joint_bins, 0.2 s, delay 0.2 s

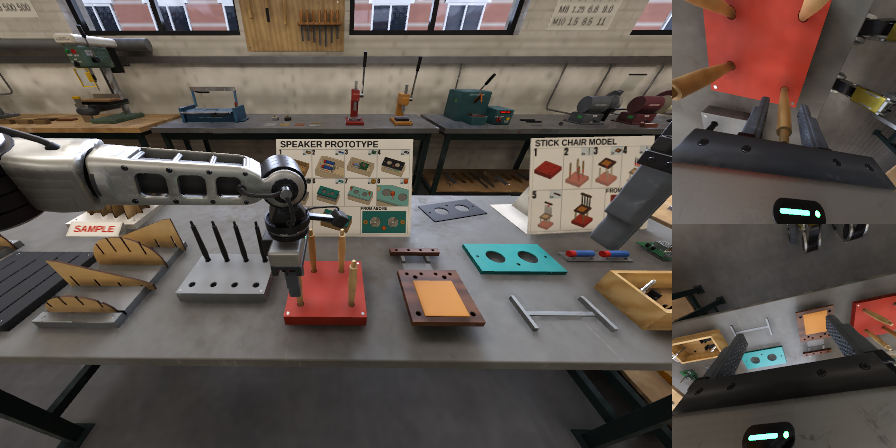R joints 5 123 24 117 133 -98 36, 291 -313 1160, 0 0 -100, 0 100 0, 110. L joints 102 27 -104 102 -81 80 -18, 424 76 944, 0 0 -100, -100 0 0, 40. Torso joints 395. Base. Head 0 35. Camera 128 0 1285, 82 0 -57, 0 -100 0

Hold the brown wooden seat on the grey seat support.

128 128 128 128 128 128 128 255 129 129 129 129 129 129 127 93 128 128 128 128 128 128
